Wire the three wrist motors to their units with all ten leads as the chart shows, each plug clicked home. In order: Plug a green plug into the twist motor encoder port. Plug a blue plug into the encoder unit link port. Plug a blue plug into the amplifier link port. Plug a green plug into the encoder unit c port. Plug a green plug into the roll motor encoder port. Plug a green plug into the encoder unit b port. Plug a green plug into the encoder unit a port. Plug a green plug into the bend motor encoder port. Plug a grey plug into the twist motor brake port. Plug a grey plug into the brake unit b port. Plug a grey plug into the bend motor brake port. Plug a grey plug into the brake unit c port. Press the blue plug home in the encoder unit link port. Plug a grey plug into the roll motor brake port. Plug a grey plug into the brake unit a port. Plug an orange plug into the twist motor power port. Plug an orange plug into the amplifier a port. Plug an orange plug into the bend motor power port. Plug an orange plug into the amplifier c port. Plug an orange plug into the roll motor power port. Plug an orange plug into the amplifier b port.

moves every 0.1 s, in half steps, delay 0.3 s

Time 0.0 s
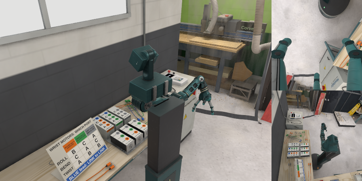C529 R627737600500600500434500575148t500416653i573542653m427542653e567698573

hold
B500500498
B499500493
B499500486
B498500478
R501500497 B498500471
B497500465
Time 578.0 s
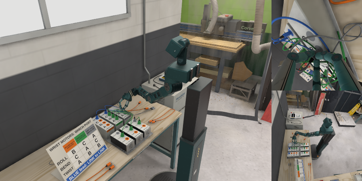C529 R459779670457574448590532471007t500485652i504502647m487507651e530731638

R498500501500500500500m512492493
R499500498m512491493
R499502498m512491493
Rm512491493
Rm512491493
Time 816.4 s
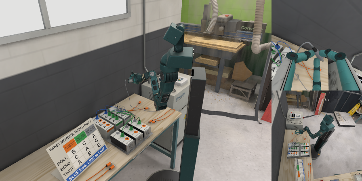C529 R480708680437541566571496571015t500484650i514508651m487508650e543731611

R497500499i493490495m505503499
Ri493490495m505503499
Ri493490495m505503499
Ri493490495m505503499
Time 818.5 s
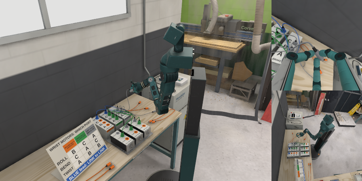C529 R484732673446558561570491571015t500484650i514508651m487508650e545735600

R526534494496498495500i492490494m505503498
R525534492494500496500i492490495m505503499
R526534494494502496500i493490495m505503499
R527532497494502496500i493490495m505503499
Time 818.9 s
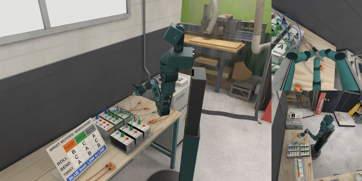C529 R489739672447561559569490572015t500484650i514508651m487508650e547736596

R528532499495500498500i492490495m505503499
R526532500495502498500i492490495m505503499
R527532502495502498500i492490495m505503499
R529532501493504499500t501504499i492490494m505503499
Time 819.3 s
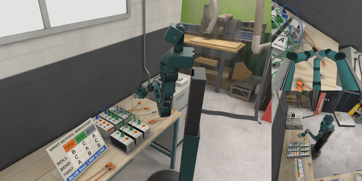C529 R495747671449565557569492572015t500484650i514508651m487508650e549736593

R529534503493504499500t501504499i492490494m505503499
R528534504493504499500i492490494m505503499
R528534504493504499500t501504498i492490495m506503499
R528534504493504499500t501504498i492490495m506503499
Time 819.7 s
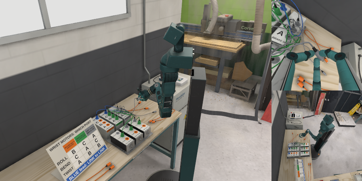C529 R501754671451568554570494571015t500484651i514508651m487508651e550737591

R528532504493504499500t501504498i493490495m505503499
R530532505494506500500t501504498i492489494m505503498
R530532505494506500500t501504498i492489494m505503498
R528532504491506499500t501504498i492489494m505503498
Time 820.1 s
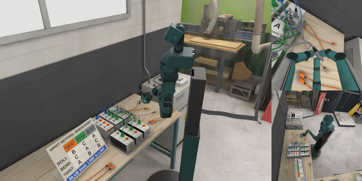C529 R507761672452571552572497569015t500485651i514508651m487508651e551737590

R526532504491506499500t501504498i493490494m506503498
R526532504494506500500t501504498i493490495m506503499
R526532504494508500500t501504498i493490495m506503499
R522528502494506500500t501504498i492490495m506503499
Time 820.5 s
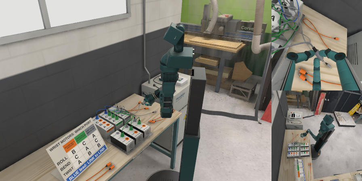C529 R513768673454574550575502566015t500485651i514508651m487508650e552737590

R515518500496504500500t501504498i492490494m505503498
R509508501t501504498i492489494m505503498
Rt501504498i492490494m505503498
Rt501504498i493490495m506503499
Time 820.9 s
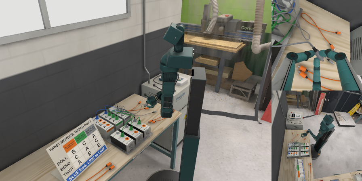C529 R518774673456575549578505563015t500485651i514508651m487508651e553737591

Rt501504498i493490495m506503499
Rt501504498i493490495m506503499
R503506501499500498500i492490495m506503499
R507514501498500494500i492490495m506503499
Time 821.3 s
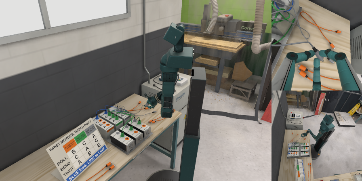C529 R519775674456576549578505562015t500485650i514508651m487508650e553737591

R513522505497498488500t501504498i492490494m506503498
R518528508498498484500t501504498i492490494m505503498
R521530509495498483500i492490494m505503498
R522530506495498483500i493490495m506503498
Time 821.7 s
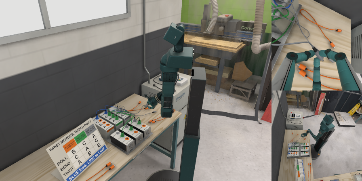C529 R520777674458577548578503562015t500485650i514508651m487508651e553737591

R522528506497498482500i493490495m506503498
R525528507497498482500i493490495m506503499
R525528509494496481500i493490495m506503499
R524528510492496482500i493490495m506503499
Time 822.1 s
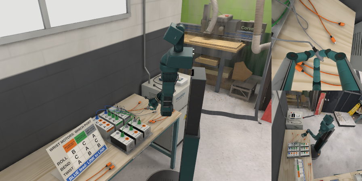C529 R525784675468583545577495564015t500485650i514508651m487508650e553736595

R524530510493496483500i493490495m506503499
R524530512494496485500i493490495m506503499
R524530512494496485500i493490494m506503498
R522528512492496486500i493490495m506503498
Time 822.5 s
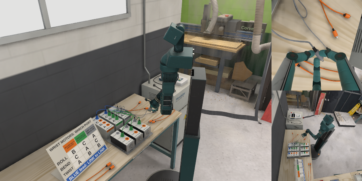C529 R530790677478589541574488566015t500485650i514508651m487508651e553735599

R520532511491494489500i492490495m506503498
R518534512489494489500i493490495m506503498
R515534511488494492500i492490494m506503498
R513534510487492495500i492490494m506503498
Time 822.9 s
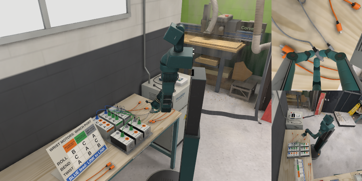C529 R535796680486592535570484569014t500485650i514508651m487508651e553734605

R514532507486492497500i493490495m506503499
R512526504487494499500i493490495m506503498
R509518501489496500500i493490495m506503498
R504510498494496500500i493490495m506503498
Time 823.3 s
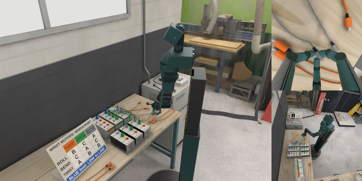C529 R538804681489596526565487575014t500485650i514508651m487508651e554730614

R499504498496498502500i493490495m506503498
Ri493490495m506503498
Ri493490495m506503498
Ri493490495m506503498
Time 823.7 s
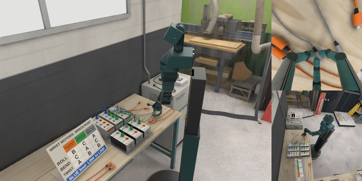C529 R540808682488597519563492577014t500485650i514508651m487508650e555726622

Ri493490495m506503498
R501500502i493490495m506503498
R497502503i493490495m506503498
R495504504i493490495m506503498
R495504504i493490496m506503499
R497504503i493490496m506503499
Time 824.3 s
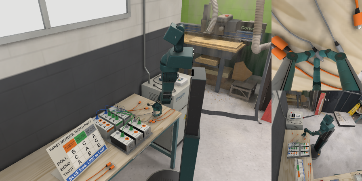C529 R540808682488597519563493577015t500485650i514508651m487508650e555726623

R499504503i492490495m506503499
R498504501i492490494m506503498
Ri492490494m506503498
R498502501i493490495m506503498
